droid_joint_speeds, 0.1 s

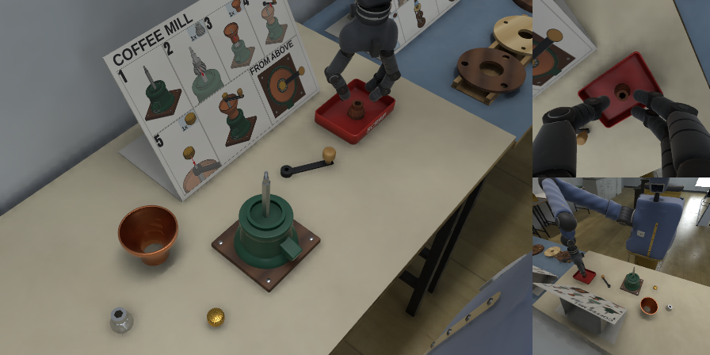R joints 135 54 -130 127 -74 18 -78, 599 -339 76, 0 0 -100, -57 -82 0, 36, tips 0 -30 177, 15 29 178, -15 28 178. Torso joints 493. Camera 103 434 873, 45 -45 -77, -71 -70 0

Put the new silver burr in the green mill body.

[0.16, -0.01, 0.11, -0.05, -0.17, 0.23, -0.05, 0.76, 0.000, 0.000, 0.000, 0.000, 0.000, 0.000, 0.000, 0.000, 0.000, 0.001]
